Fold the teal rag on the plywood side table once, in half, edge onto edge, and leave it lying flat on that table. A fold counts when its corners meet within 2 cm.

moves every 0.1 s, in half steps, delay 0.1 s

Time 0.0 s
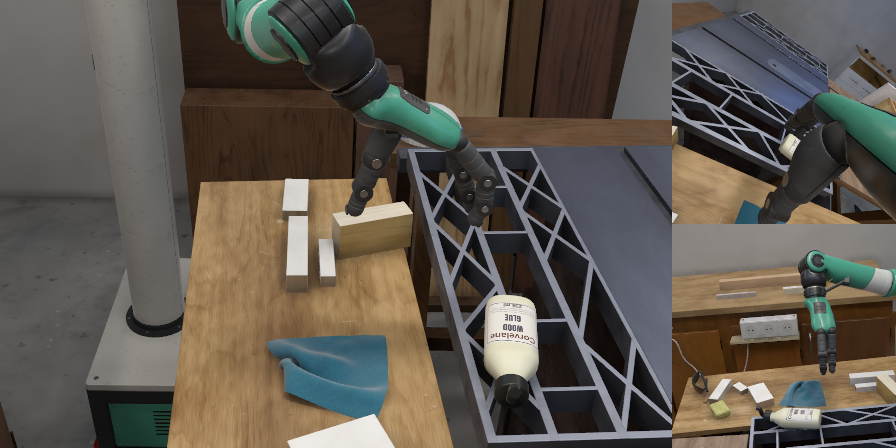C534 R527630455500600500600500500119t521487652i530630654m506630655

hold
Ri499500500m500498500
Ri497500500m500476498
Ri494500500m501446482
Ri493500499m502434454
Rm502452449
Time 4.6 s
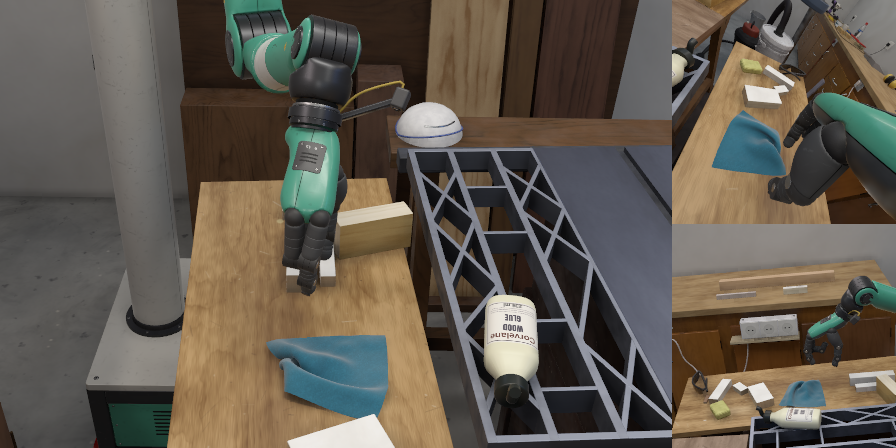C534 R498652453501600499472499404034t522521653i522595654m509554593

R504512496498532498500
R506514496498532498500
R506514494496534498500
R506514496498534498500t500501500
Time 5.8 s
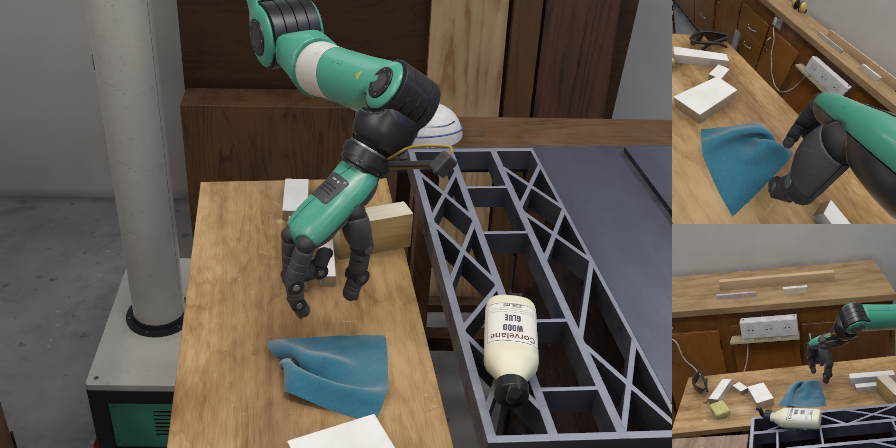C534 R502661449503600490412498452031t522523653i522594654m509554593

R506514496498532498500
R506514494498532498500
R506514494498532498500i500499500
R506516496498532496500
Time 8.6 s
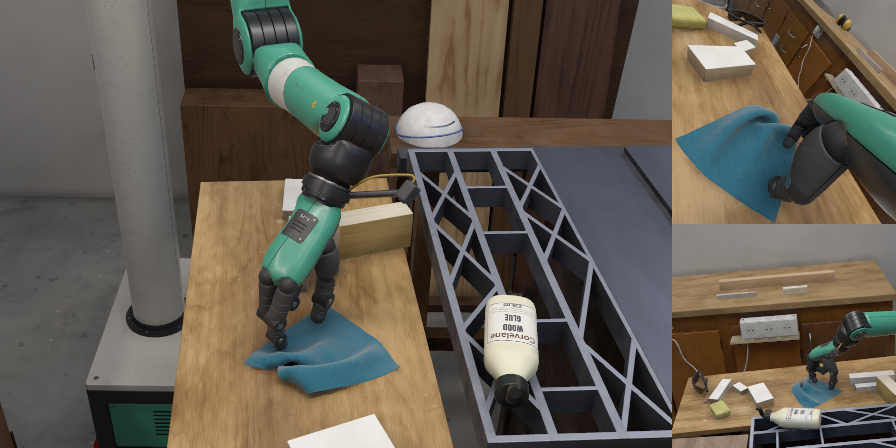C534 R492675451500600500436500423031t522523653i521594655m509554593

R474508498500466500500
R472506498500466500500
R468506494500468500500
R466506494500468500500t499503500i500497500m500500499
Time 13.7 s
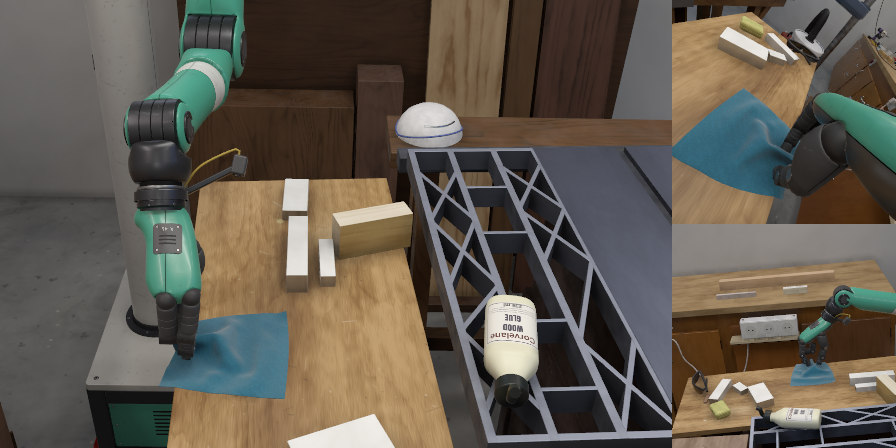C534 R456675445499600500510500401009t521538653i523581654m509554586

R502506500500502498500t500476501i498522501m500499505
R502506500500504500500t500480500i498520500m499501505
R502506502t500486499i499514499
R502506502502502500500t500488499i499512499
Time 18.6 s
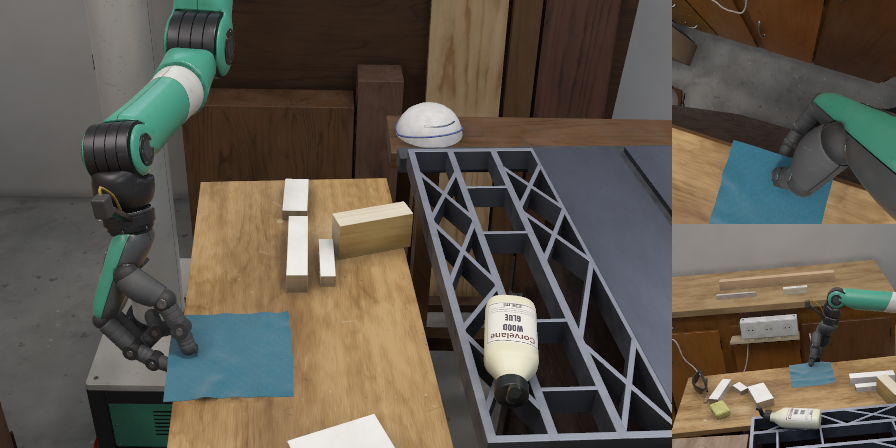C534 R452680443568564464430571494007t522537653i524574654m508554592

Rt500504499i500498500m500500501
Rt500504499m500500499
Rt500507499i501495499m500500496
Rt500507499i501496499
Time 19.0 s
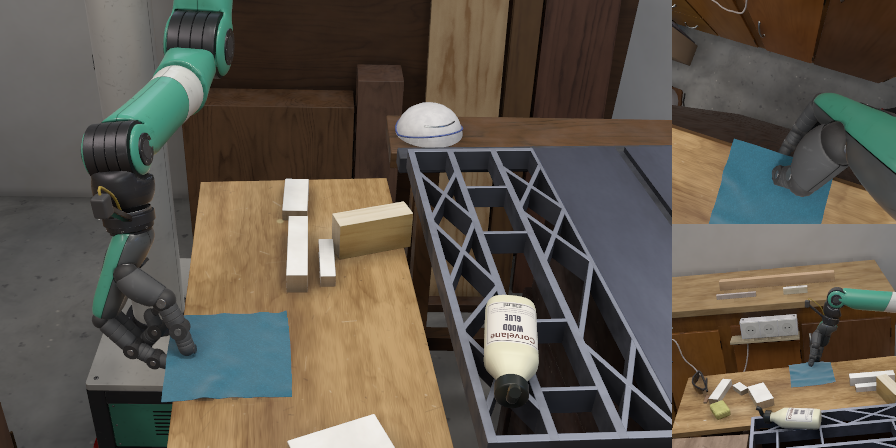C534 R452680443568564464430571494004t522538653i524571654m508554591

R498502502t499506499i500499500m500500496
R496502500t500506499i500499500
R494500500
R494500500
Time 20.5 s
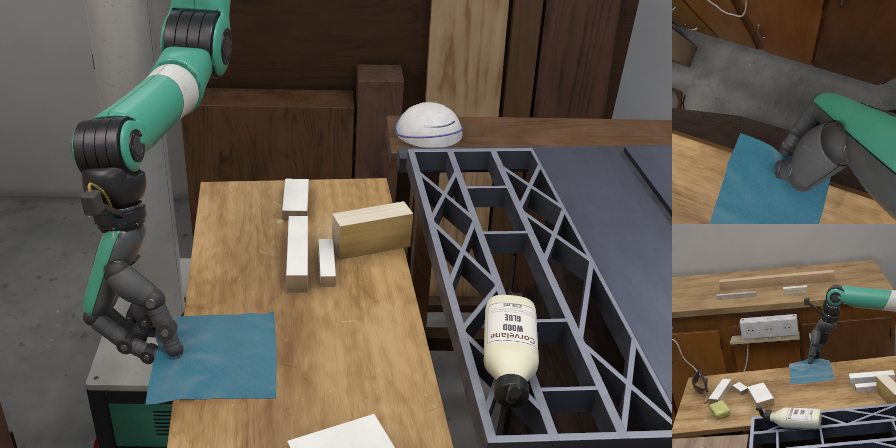C534 R449679442567565464429571495000t522547652i525565653m509555582

R504494500500500508500t501513496m500500498
R510482501499500522500
R516472501498500530500m500500499
R518470501498502532500i502488496m500500499
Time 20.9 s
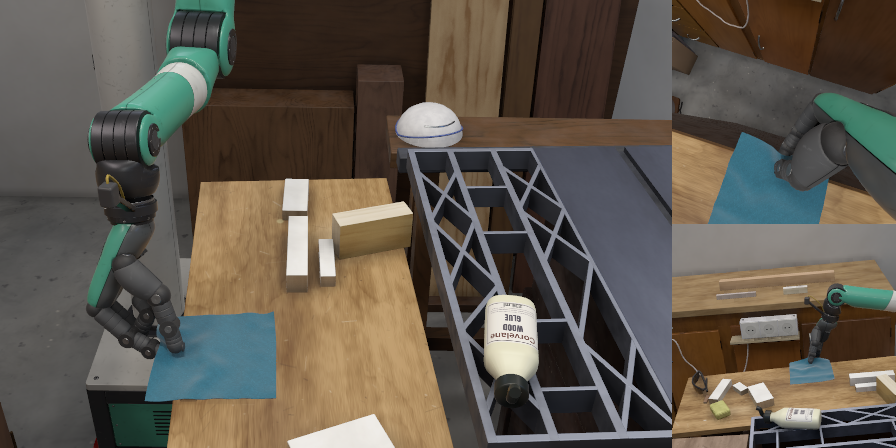C534 R450676443560571464422563494000t522547652i525565654m509556580

R520472501498502534500
R526480500498500534500t501513496i502488495
R528486498498500534500t501514496i502488495
R528488500498500534500
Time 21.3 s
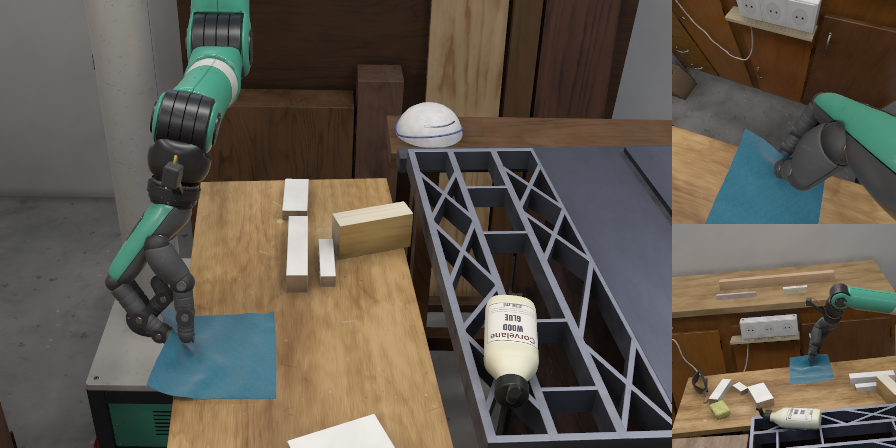C534 R454672443540584462409541494000t522547652i525565654m509556579

R530490502498500534500
R534494504496500534500i502487495
R540498504496500534500t501514495
R548504503498500534500i502486495
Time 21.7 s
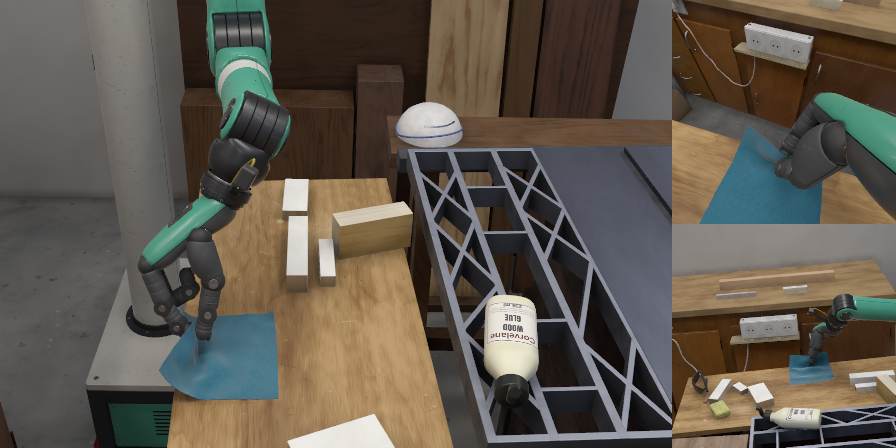C534 R459670443520590461402519493000t522548652i525565654m509556579

R554504503498500534500
R556504505498500534500
R556504505498500532500
R556506503498500532500t502515495
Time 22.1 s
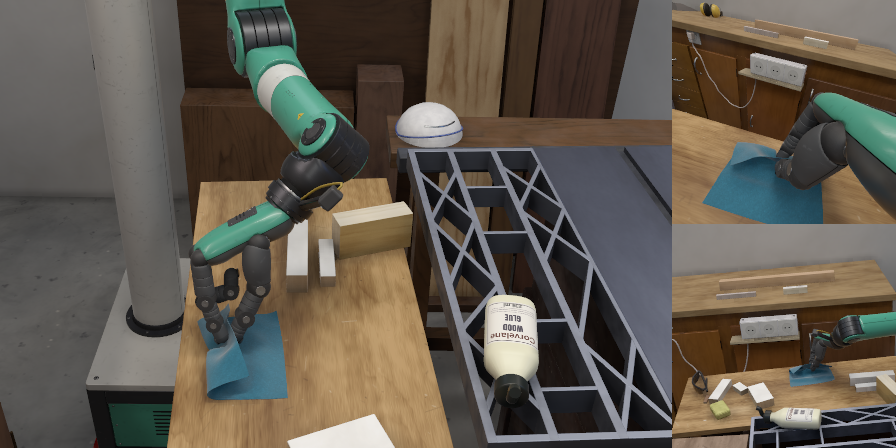C534 R471671444493591459401489493000t521547652i525564654m509556579

R550506503498500528500
R540510502499500520500
R526510502499500512500
hold
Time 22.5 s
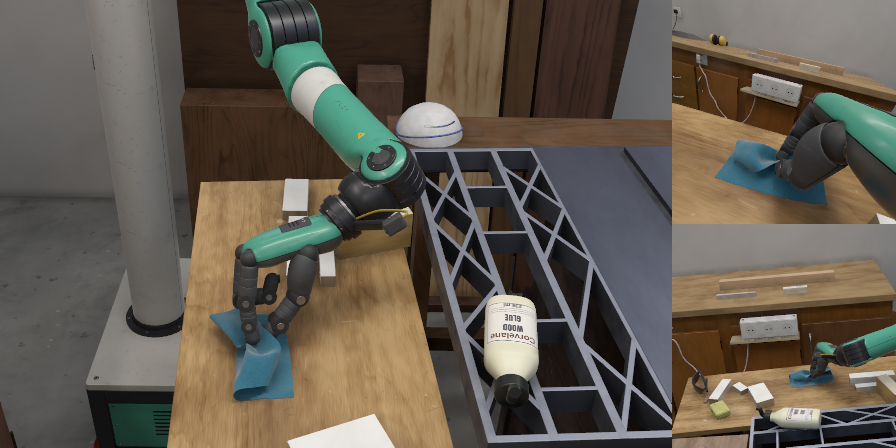C534 R481673445475587458405470494000t521547653i525564654m509556579

hold
hold
hold
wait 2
R492488498500500502500
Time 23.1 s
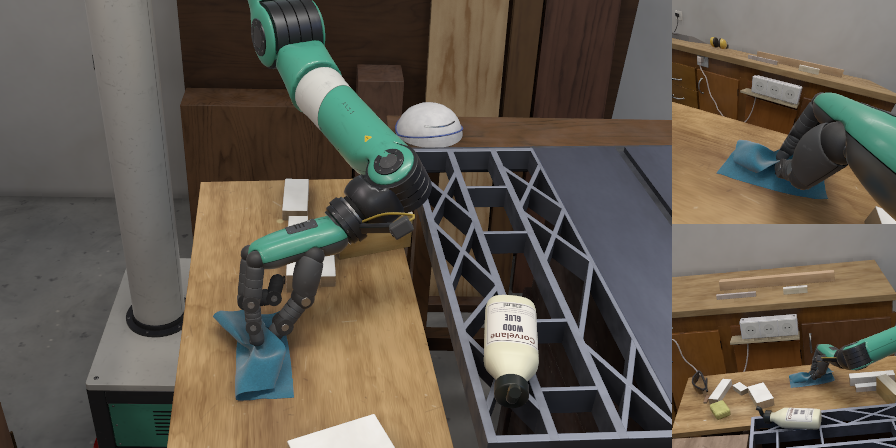C534 R481673445475587457405469494000t521547653i525564654m509556579

R484474499500500504500
R484470499500500506500
R490468499498500508500
R498468500499500512500
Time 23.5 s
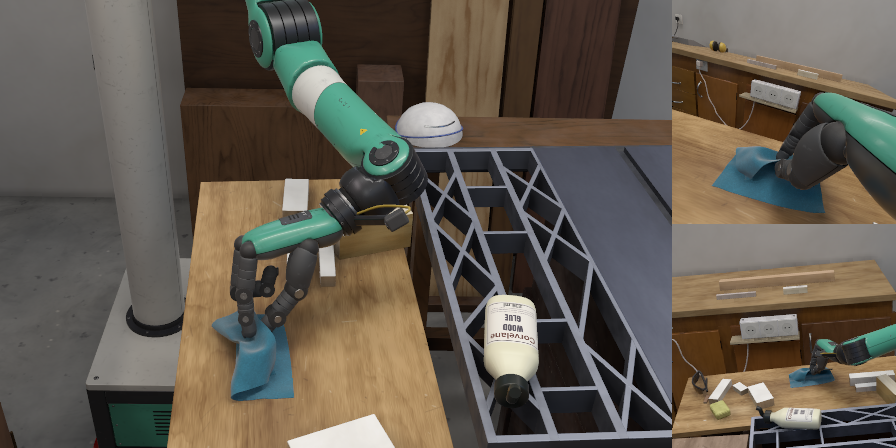C534 R478669445473586458406467493000t521547653i525564654m509556579

R504470502501500512500
R504480502500500508500
hold
hold
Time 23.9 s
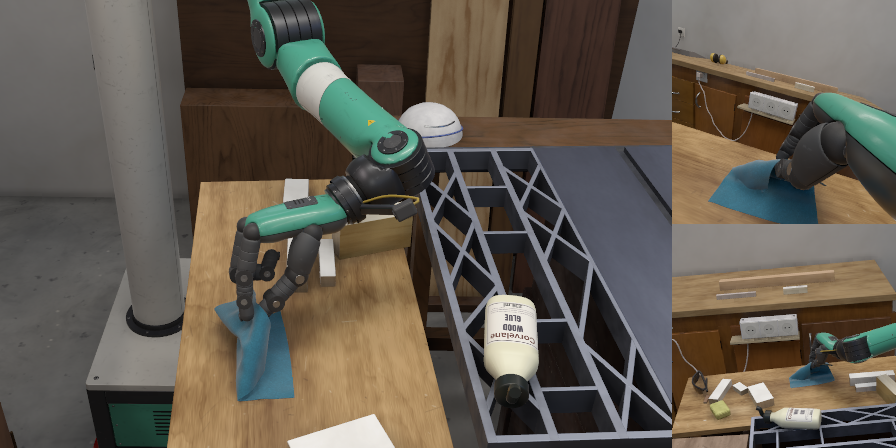C534 R478662445466584457409460493000t521547653i525564654m509556579

hold
hold
hold
hold
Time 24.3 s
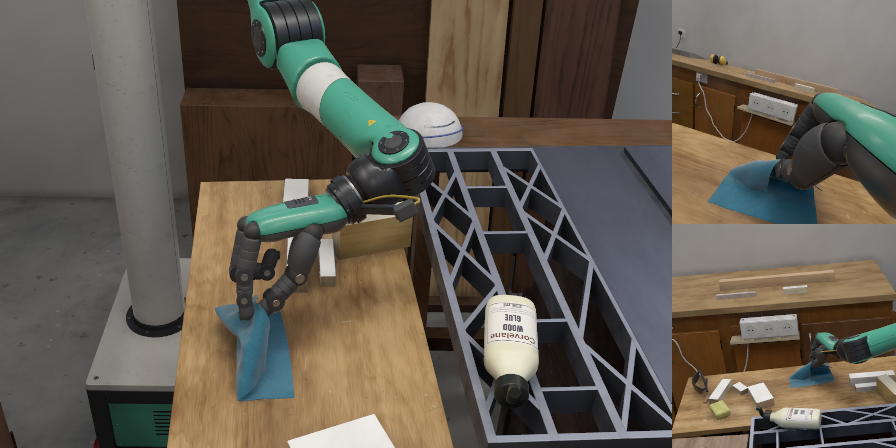C534 R478662445466584457409460493000t521547653i525564654m509556579

hold
hold
hold
hold
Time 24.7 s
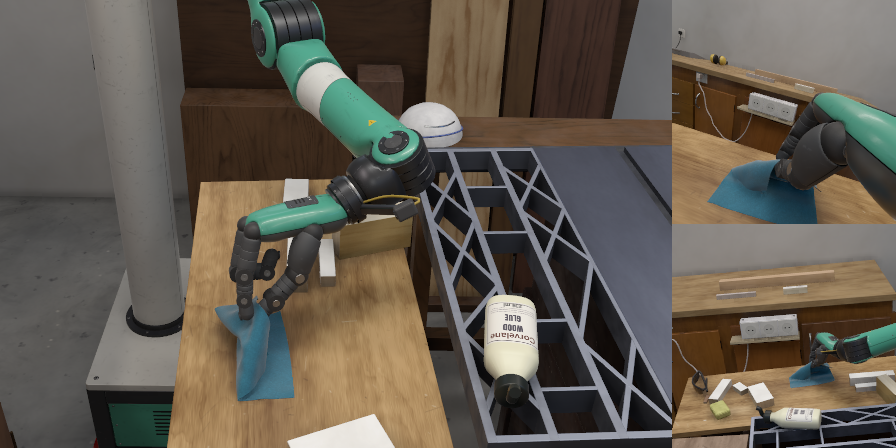C534 R478662445466584457409460493000t521547653i525564654m509556579

hold
hold
R486514499499500490500
R474528500501500480500
R468534500501500476500
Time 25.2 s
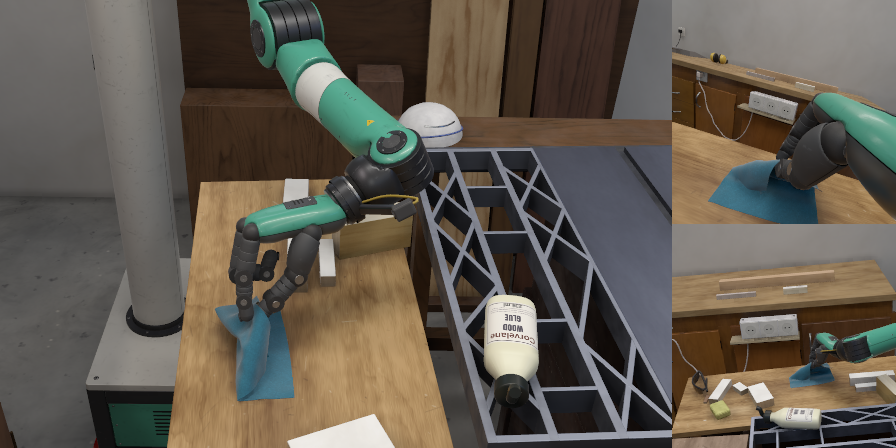C534 R478663445467584457408461493000t521547653i525564654m509556579

R472532498501500478500
R480530499501500484500
R492526498501500490500
R498514500i503486494
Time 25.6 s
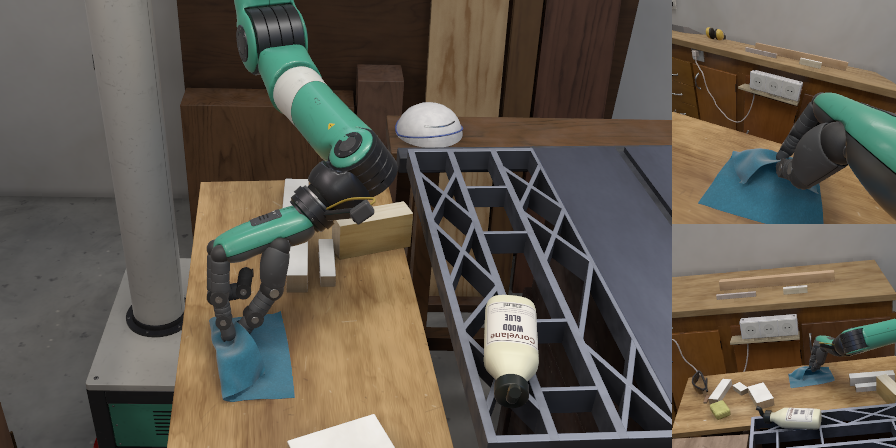C534 R472671444482589458403478493000t519548652i525565654m509556579

R500504500
hold
hold
R512498499500500496500
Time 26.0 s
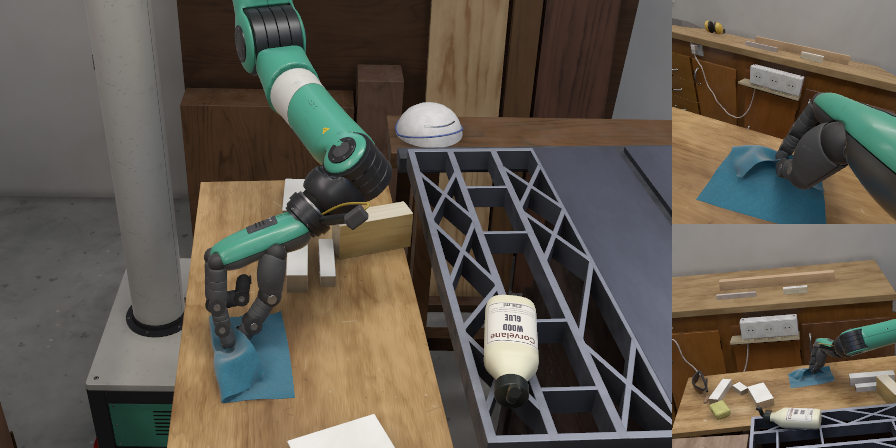C534 R472673444484590458402480493000t520548652i527564654m509556579

R524500497500500492500
R528500496500500492500
R526500498502500492500
R514500499
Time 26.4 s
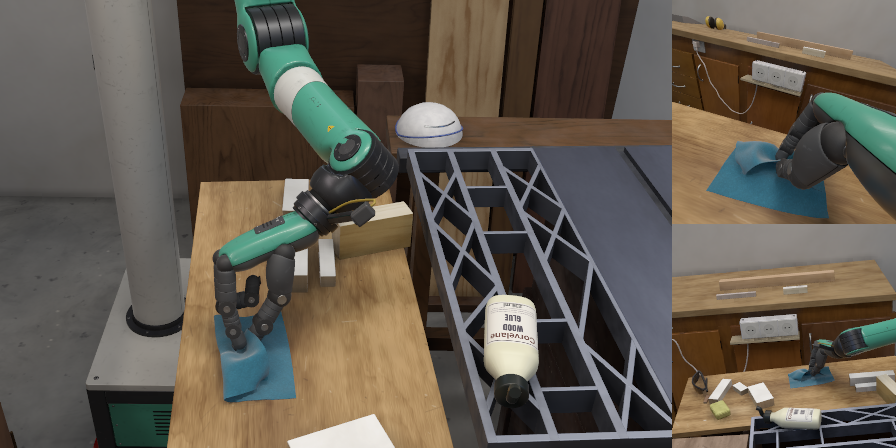C534 R476673444488590458402484493000t520549652i527564654m509556579

R504500500
hold
hold
R484494495501500484500
R467488490502500468500
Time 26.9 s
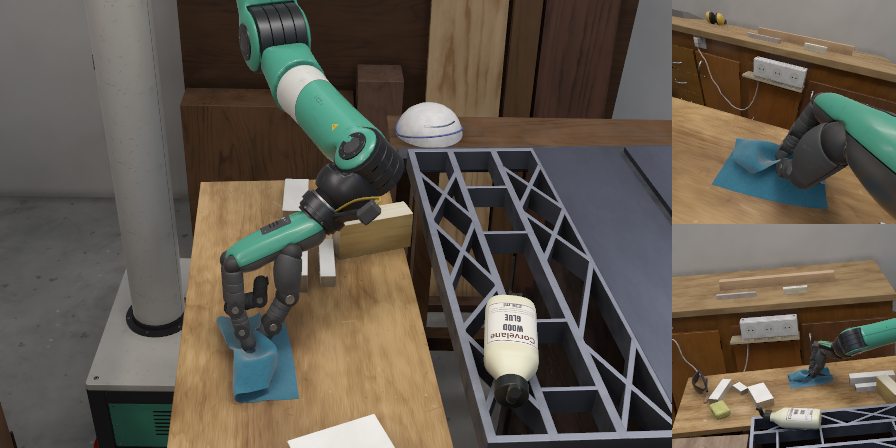C534 R478673444490591459401486493000t520549652i527564654m509556579

R459484486502500464500
R461486486502500466500
R459492488502500466500
R459494488502500464500
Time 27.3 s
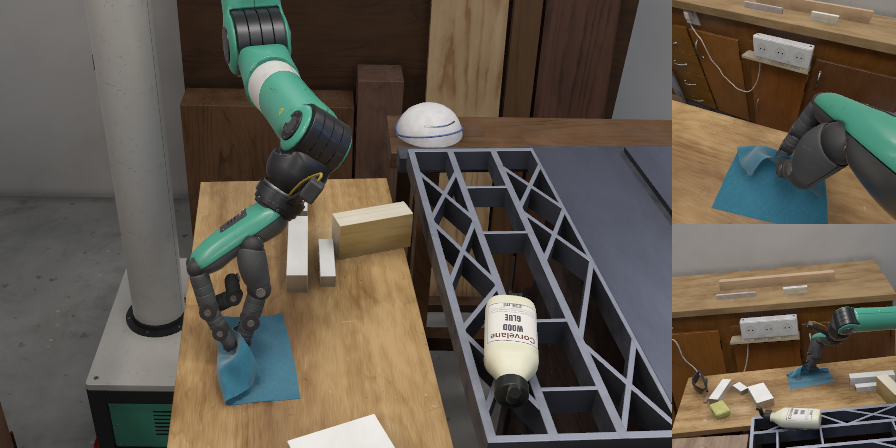C534 R472671441510591460401508493000t520548652i527564654m509556579

R457496489504500464500
R457498491504500464500
R457502491502500466500
R457506493502500466500
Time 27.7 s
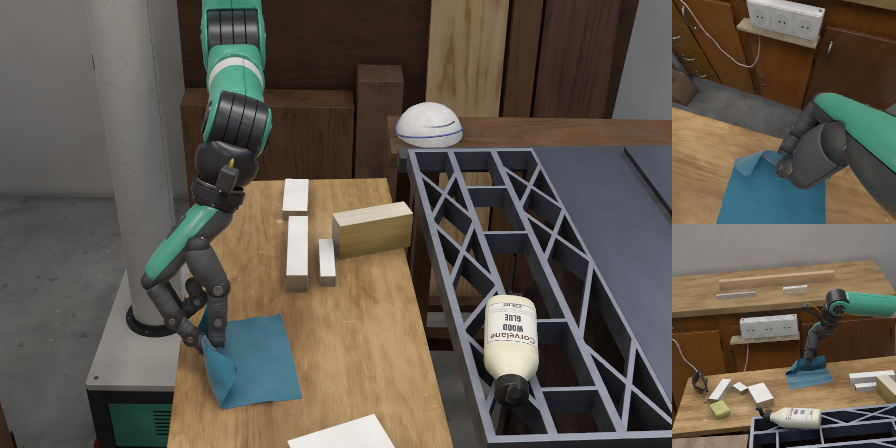C534 R463670439538585462408538494000t519548652i527564654m509556579

R456516497502500464500
R454526501502500464500
R454534503502500466500
R456532501502500468500
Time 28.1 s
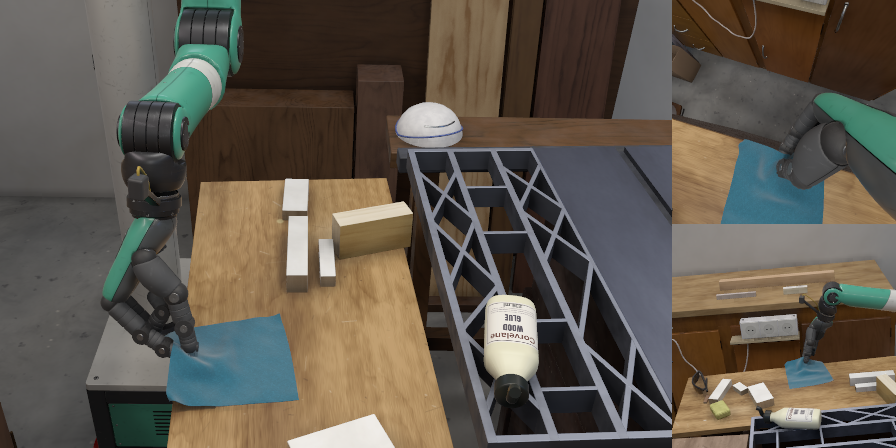C534 R456672438557574463419559495000t519549652i527564654m509556579

R472518502501500480500
hold
hold
hold
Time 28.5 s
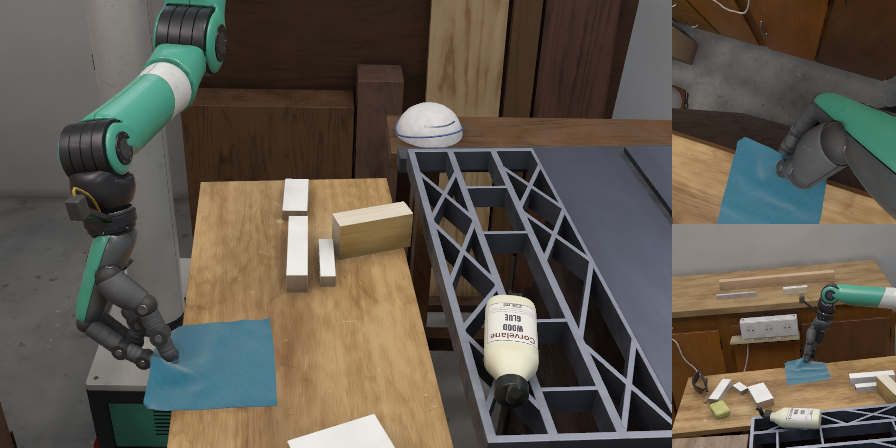C534 R449677438570562464432574495000t519549652i527564654m509556579

hold
hold
R496498500500500504500
R494494498500500506500t503510497i500491496m500500502
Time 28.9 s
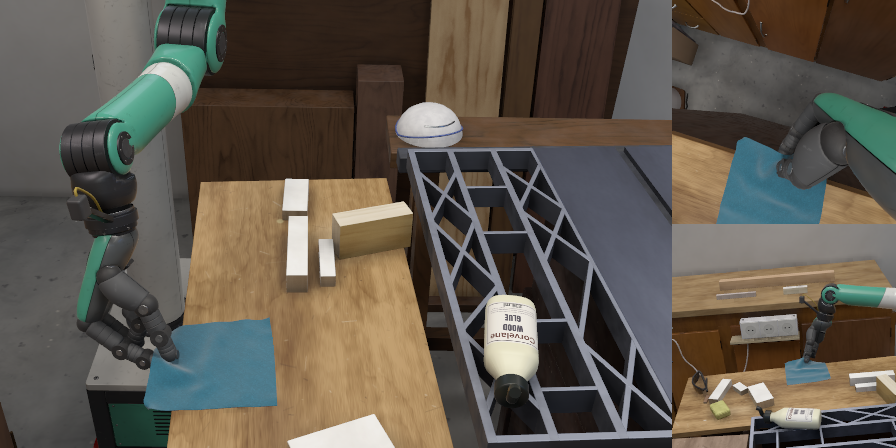C534 R449677438569563464432573495000t519549652i527564654m509556579

R494492498500500506500t503499500i498503500m500499508
R494490500498500508500t503496501i498507501m500500510
R498480504499500516500t503489501i498513501
R502470506499500524500t502494501i499508501m500500507
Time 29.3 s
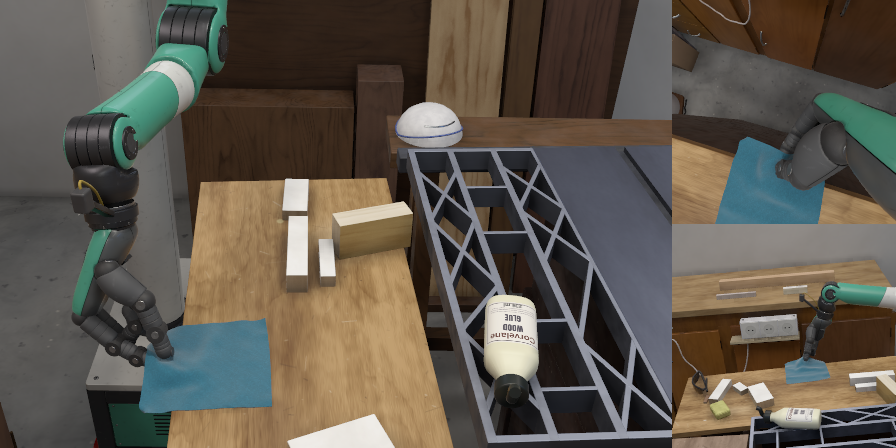C534 R447676438566566464428569495000t520547652i525567654m509555586

R508460507498500530500t500492500i499508500
R515456509498498534500t500498500i500502500m500500502
R521464513502498534500t500493500i499507500m500500501
R527474514508496532500t500498500i500502500
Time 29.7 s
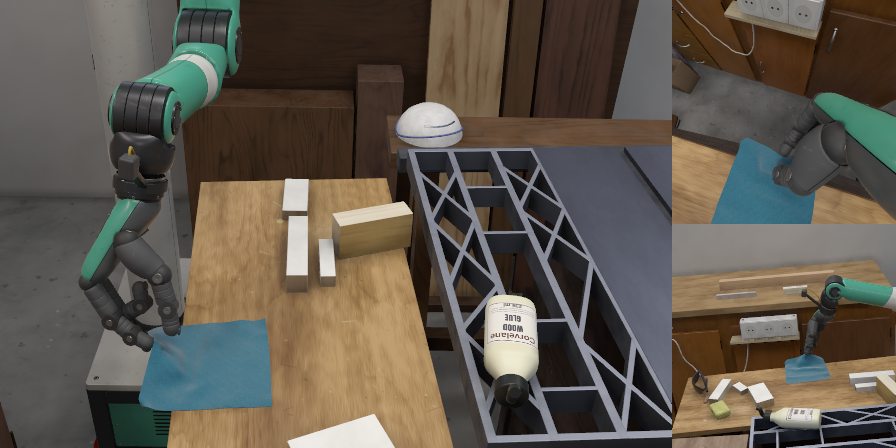C534 R448668440550578463415552494007t521538653i524578655m509555592

R535486516516494531500t500493500i499507500
R541496517520492529500t500489500i499510500
R541500519522490529500t500489501i498511500
R541502521522490529500t500499500i500501500
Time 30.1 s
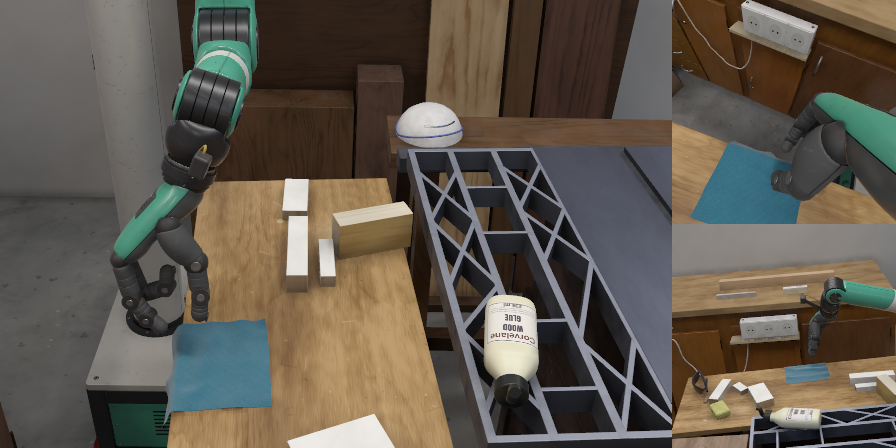C534 R456665445530592475404529494022t521529653i523587655m509555593

R543502519522490527500t500498500i500502500
R543502521524492527500t500497500i500503500
R541500519522492529500
R539500518520492527500
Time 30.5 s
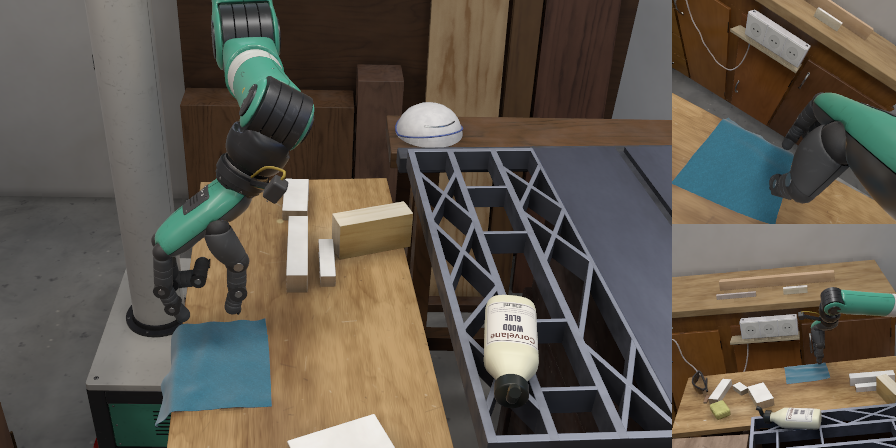C534 R464666450510599492401509490028t521525653i522592655m509555593

R525500512513494515500
hold
hold
hold
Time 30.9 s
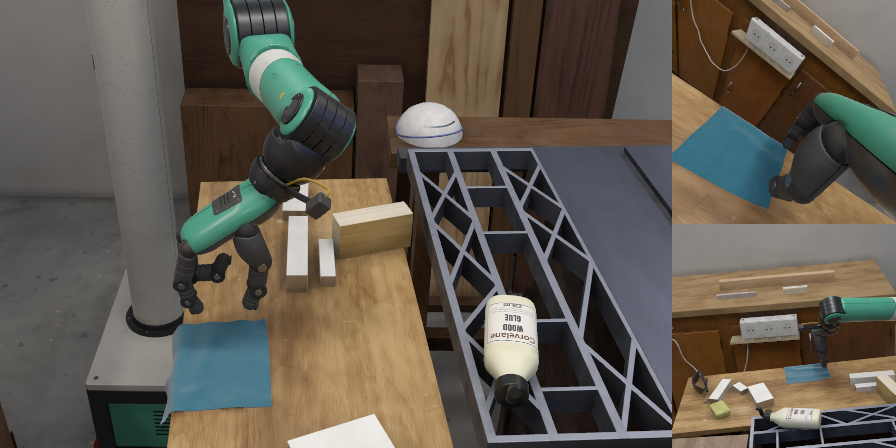C534 R468666453500600500401500487030t521523653i522593655m509555593

hold
hold
hold
hold
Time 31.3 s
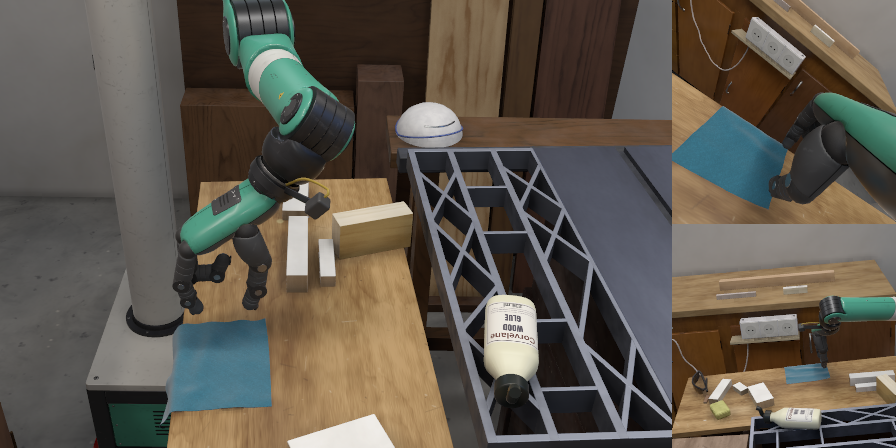C534 R468666452500600500401500487030t521523653i522593655m509555593

hold
hold
R500516498500502500500
R498534498
R498542498500504500500
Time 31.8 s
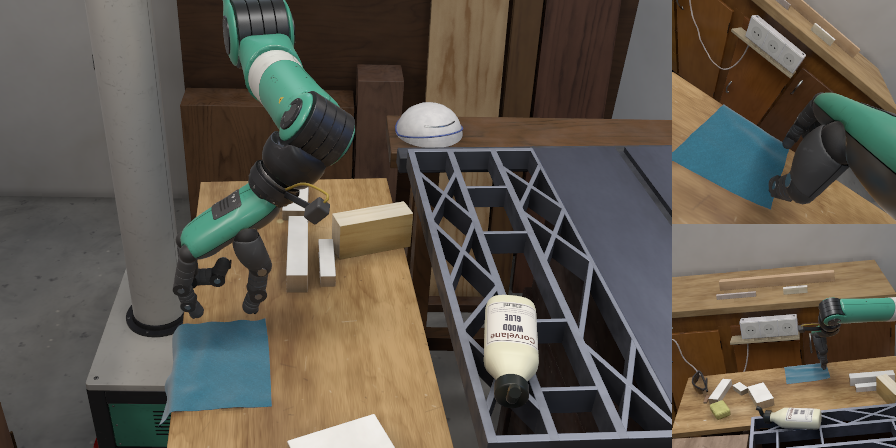C534 R468668452500600500401500488030t521523653i522593655m509555593

R500538498
R500522500
hold
hold
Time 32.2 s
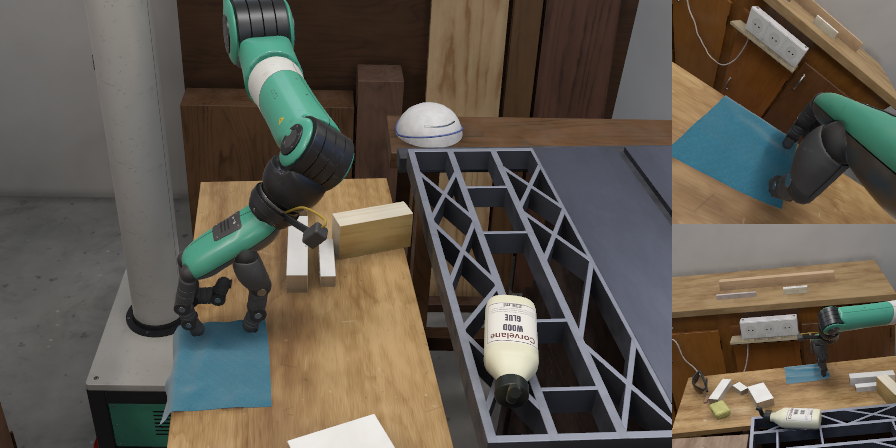C534 R467675452500600500401500489030t521523653i522593655m509555593

Ri499500500
R508502500500498500500t500498500i499502500
R536504500500492500500
R562504498500484500500
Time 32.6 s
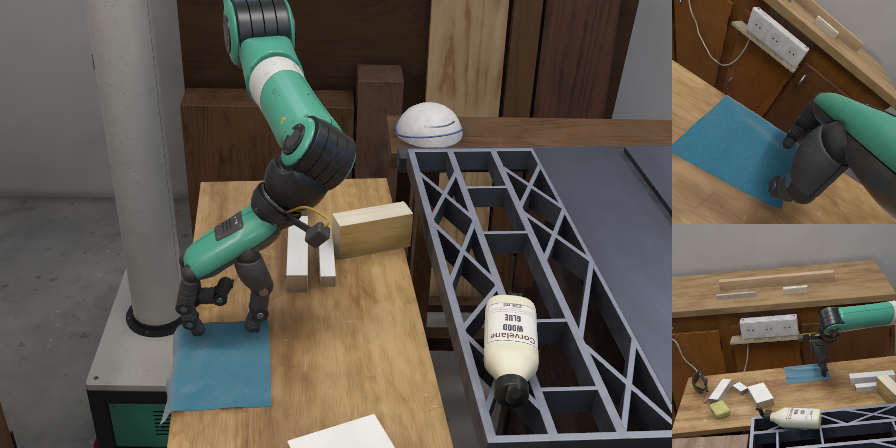C534 R469675452500600500401500488032t521523653i521595655m509555593

R564504498500476500500i500500499
R550506499500472500500i500499499
R528506498500470498500
R512506497500466498500t500497500
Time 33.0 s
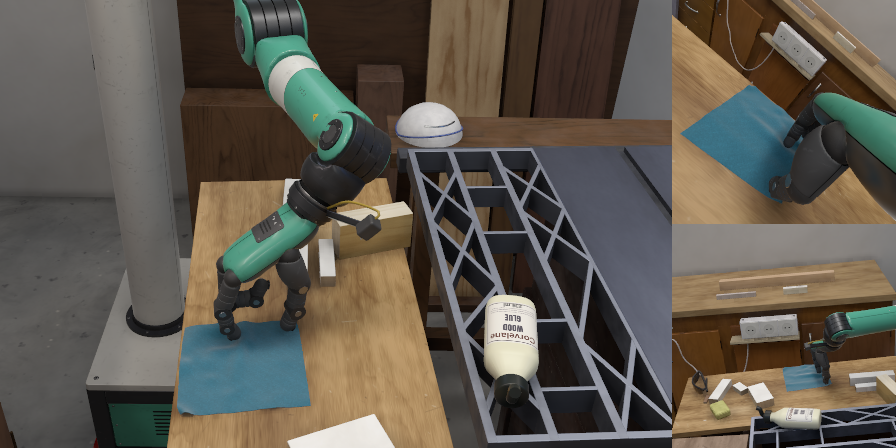C534 R481675451500600500405500470031t521523653i521595654m509555593

R506506498500464500500
R506506498500464500500t500496500i500500501
R504506498500462500500
R502506498500462500500i500499501
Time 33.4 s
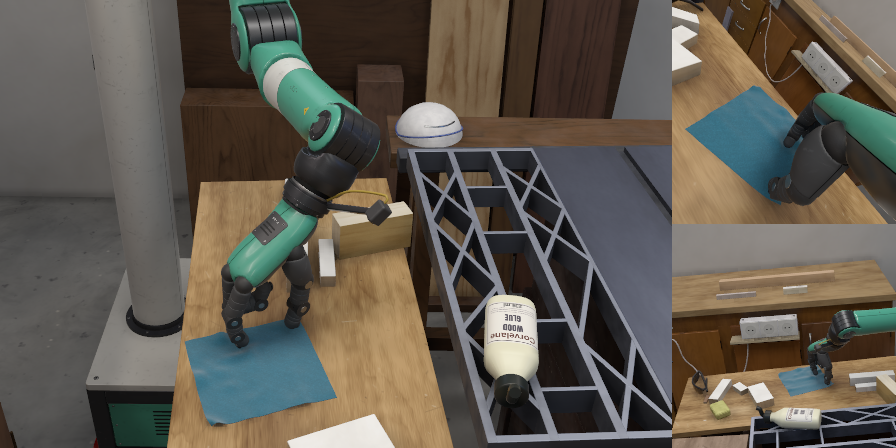C534 R482675450500600500416500446034t521521653i521595654m509555593

R494508496500464498500t500499500
R486508497500464498500
R484506495500462498500t500501500i500501500
R482506495502464498500
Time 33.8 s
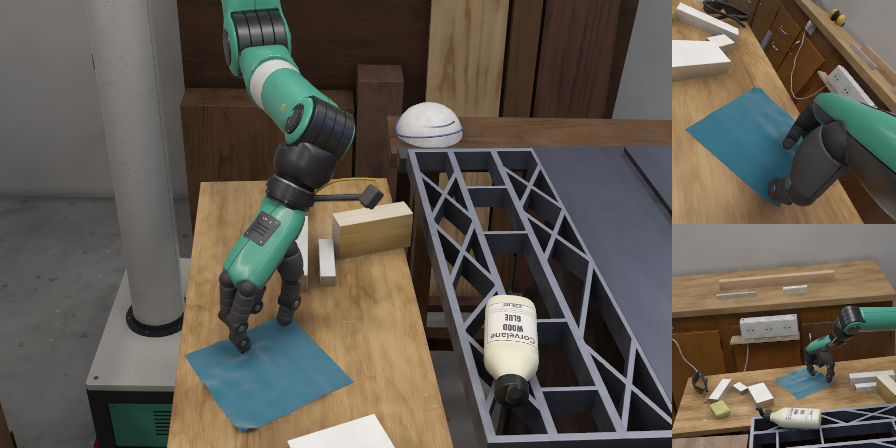C534 R480675449500600500434500425033t521520653i522592655m509555593

R480506495502464498500i500503500
R478506495500464500500t500501500i500504500
R480506495500464500500i500505500
R480506495502464498500i499505500
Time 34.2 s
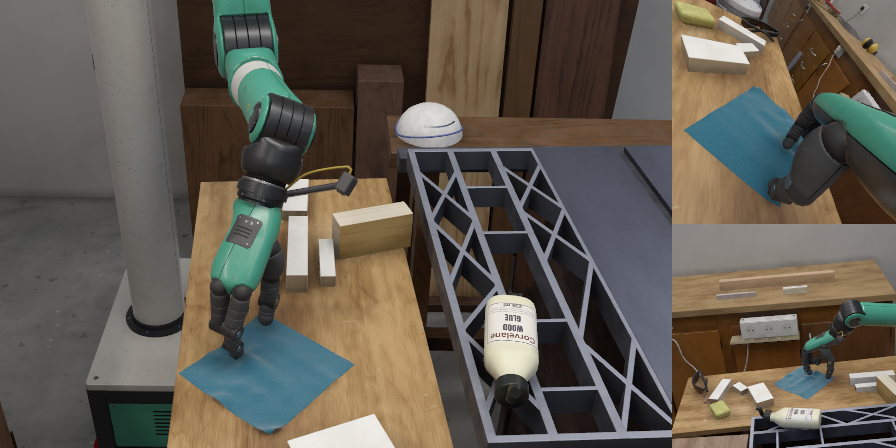C534 R476675448499600500457500410033t522521653i522593655m509555593

R478506493500464498500
R474506496500464500500
R462506496502464500500
R446508495500466498500
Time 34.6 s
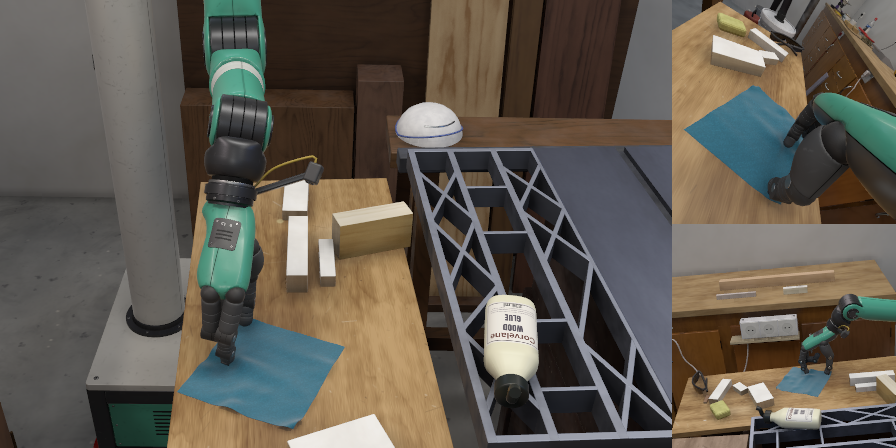C534 R471675447500600500483500401034t522521653i521596654m509555593

R432508494500468498500t499500500
R432506496502472500500
R456506499500482500500
Rt499501500i500500501
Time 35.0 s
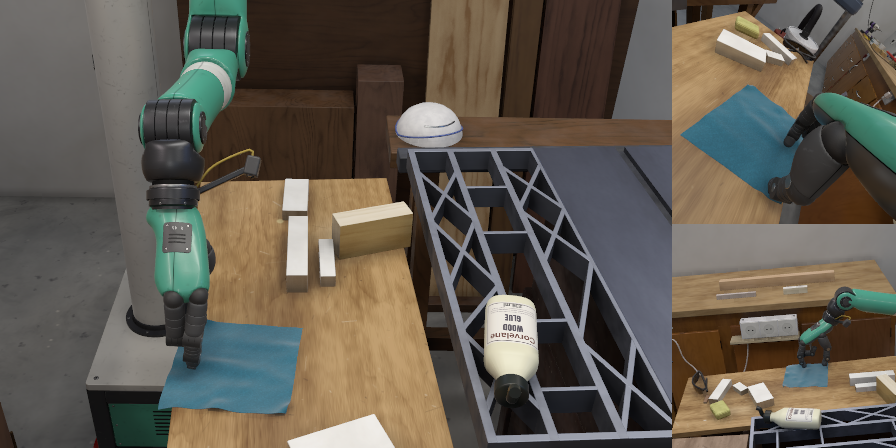C534 R458675445500600500506500400034t522521653i521597654m509555593

Rt500501500i500499500m500500499
Rm500500498
Rt500501500i500498500
hold
R500506500502492502500
R500506500502486502500
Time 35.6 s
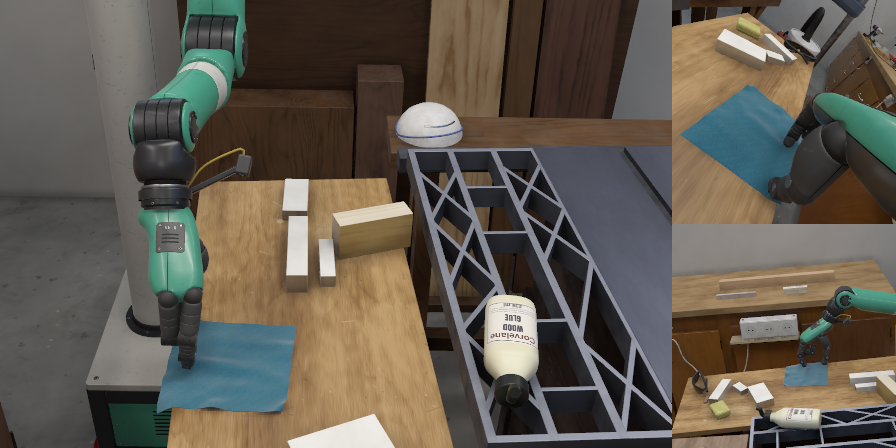C534 R457675445500600500507500400033t522522653i521596655m509555591

R500506502502484500500m500500499
R500506502502486500500t500501500
R500506502502492500500
R500502502502500498500
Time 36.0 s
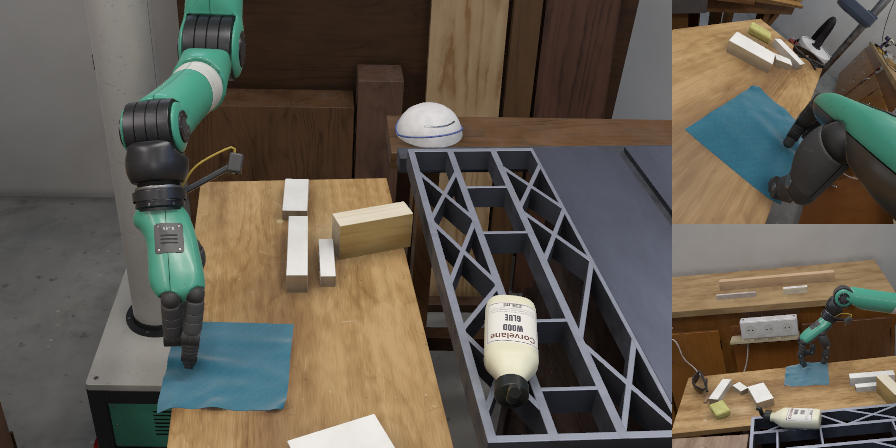C534 R457675445500600500517500402032t522523653i521595655m509555590

R498482502505512492500m500500501
R496462500509524487500
R496466496507530486500t500498500m500500502
R496484494507530486500m500500502
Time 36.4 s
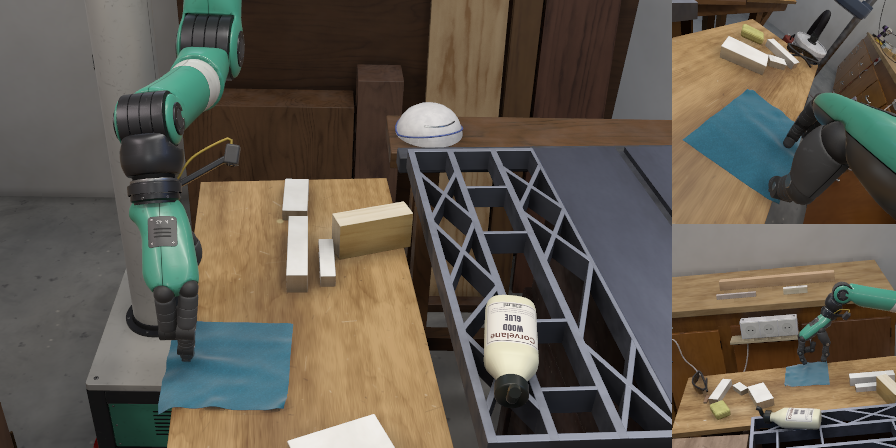C534 R457671446505600503509502400031t522523653i521595655m509555591

R500504500498490504500
hold
hold
hold
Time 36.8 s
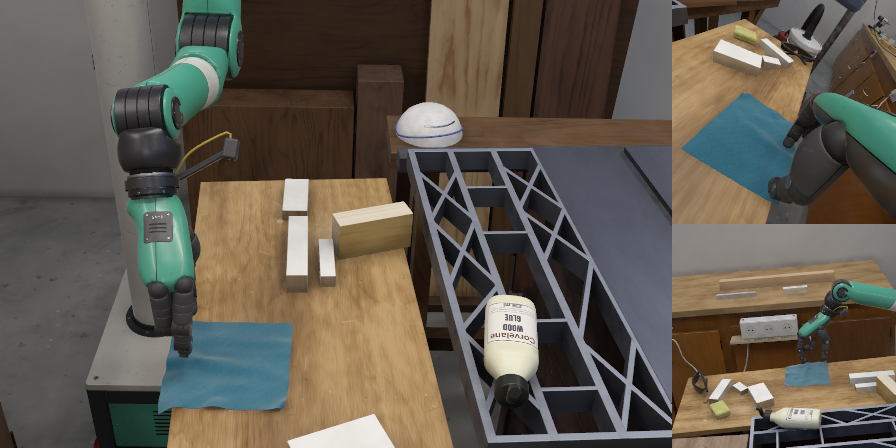C534 R457670445507600503507503400033t521522653i521595655m509554593

hold
R498492498502512494500t500504500i501494500
R496486496503526488500t500505500
R494486496505530484500
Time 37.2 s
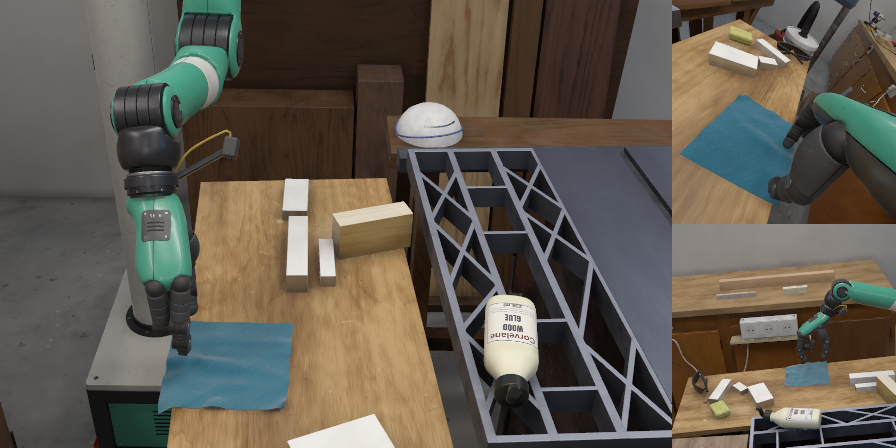C534 R457669445510599503500503400030t522523653i522592655m509554593

R494492496505530484500t500502500i500496499
R494496496505530484500t500509499i501489498m500500498
R494500496505528484500t500499500i500499500m500500501
R492502497505528484500t500506499i500495499m500500499
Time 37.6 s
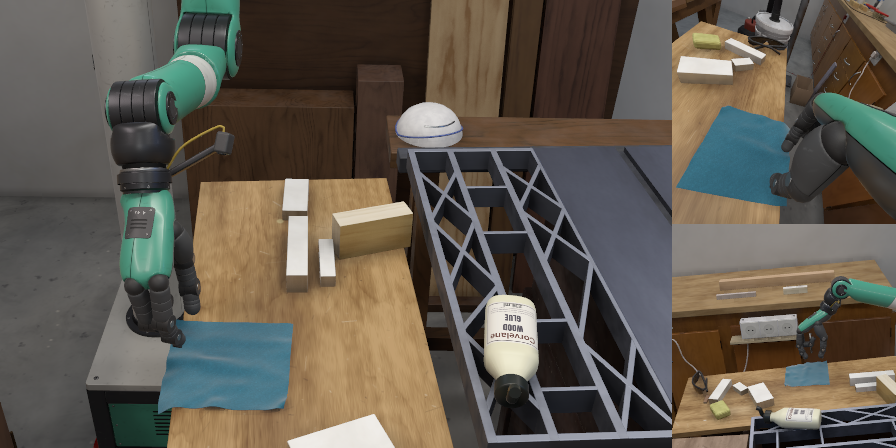C534 R456668444522597504481508402022t522528653i523586654m509554592

R492502497505530486500t500497501i499506501m500500501
R494504496505530486500
R494504496503530484500
R492502498503530484500t500499500
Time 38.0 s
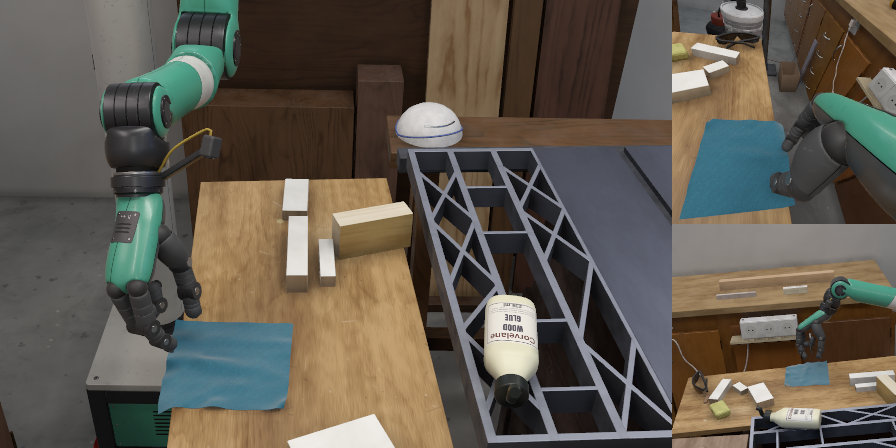C534 R455668443536593500458516411023t522528653i522588655m509554593

R494502498505528484500
R494502496505528484500
R494502496505530486500
R494502498505530486500
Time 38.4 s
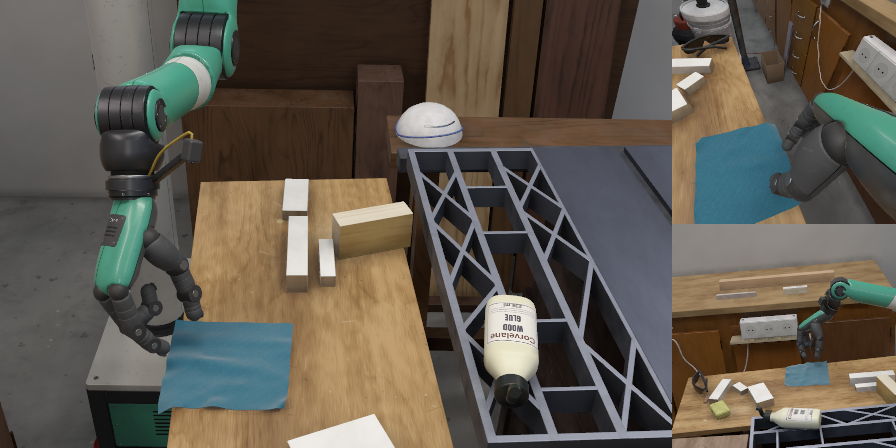C534 R453668442547588494442526423024t522527653i522589655m509554593

R494502498505528484500
R494504496505528484500
R494504496505530486500
R494504498505530486500
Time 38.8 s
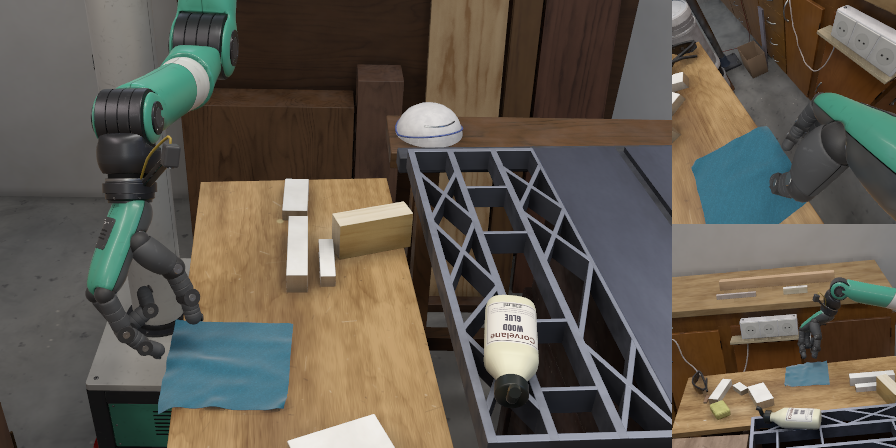C534 R453669441555582485430537439024t522527653i522589655m509554593

R494502500505528484500
R494502500505528484500
R496504500505530484500
R496504498505530486500
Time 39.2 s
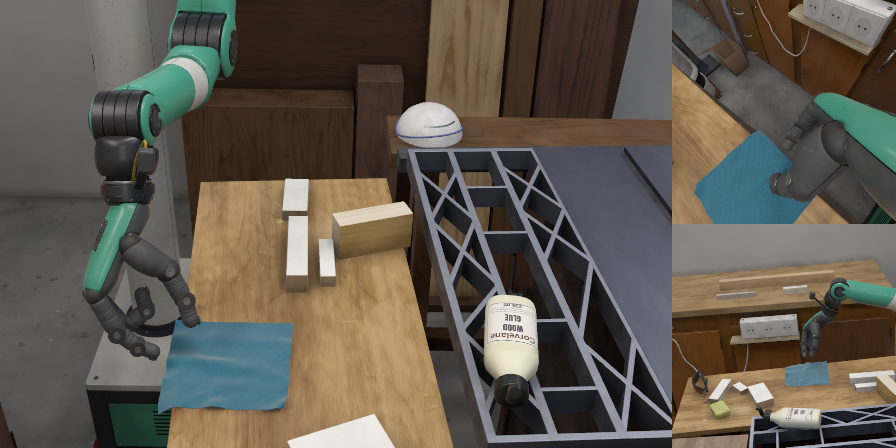C534 R451669441561575475423548457024t522527653i522589655m509554593

R496504498505528486500
R498506498505528484500
R500512498505530484500
R502520500505530484500
